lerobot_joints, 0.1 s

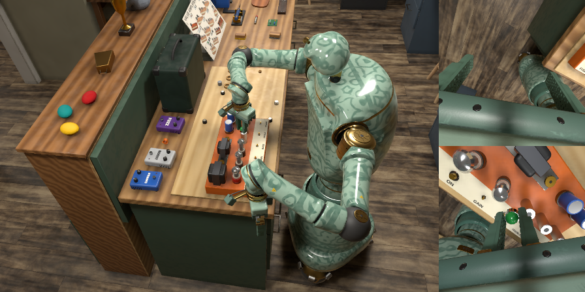R joints 103 21 -78 108 140 -127 -89, 434 -46 999, 0 -1 -100, 65 -76 1, 21. L joints 112 74 -81 108 151 -137 87, 440 400 1043, 0 0 -100, 0 -100 0, 110. Torso joints 257. Base. Camera 530 1048 2079, 0 -68 -73, -99 8 -8
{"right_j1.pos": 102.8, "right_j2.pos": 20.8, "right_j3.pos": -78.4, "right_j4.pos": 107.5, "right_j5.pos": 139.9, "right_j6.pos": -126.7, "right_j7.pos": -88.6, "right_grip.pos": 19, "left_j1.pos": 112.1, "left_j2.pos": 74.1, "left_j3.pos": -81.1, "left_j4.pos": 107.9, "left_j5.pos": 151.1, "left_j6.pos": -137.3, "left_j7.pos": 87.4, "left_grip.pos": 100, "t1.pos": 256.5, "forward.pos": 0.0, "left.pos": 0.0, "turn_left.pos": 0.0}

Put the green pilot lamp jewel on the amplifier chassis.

{"right_j1.pos": 103.2, "right_j2.pos": 10.2, "right_j3.pos": -79.4, "right_j4.pos": 101.3, "right_j5.pos": 137.6, "right_j6.pos": -124.8, "right_j7.pos": -86.9, "right_grip.pos": 9, "left_j1.pos": 112.1, "left_j2.pos": 74.2, "left_j3.pos": -81.1, "left_j4.pos": 107.8, "left_j5.pos": 151.1, "left_j6.pos": -137.2, "left_j7.pos": 87.3, "left_grip.pos": 100, "t1.pos": 256.5, "forward.pos": 0.0, "left.pos": 0.1, "turn_left.pos": 0.0}
